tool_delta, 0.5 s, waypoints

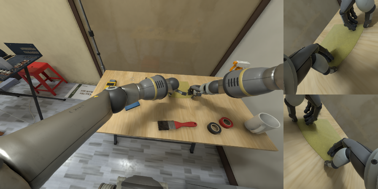R 349 516 431, 0 100 0, -21 0 98, 20, tips 11 22 105, 18 54 105, 3 54 105, -10 53 102, -24 55 92. L 207 516 444, 1 100 1, -39 1 -92, 21, tips 11 -21 104, 17 -54 105, 3 -54 105, -10 -53 102, -23 -55 92. Camera 529, 0 76 65, 100 0 0

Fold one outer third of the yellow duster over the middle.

R504501507500500500485t501507499i500492501m500492501r500489500l500488500 L503498506500500500480t502492500i500510500m500508500r500510500l501512500
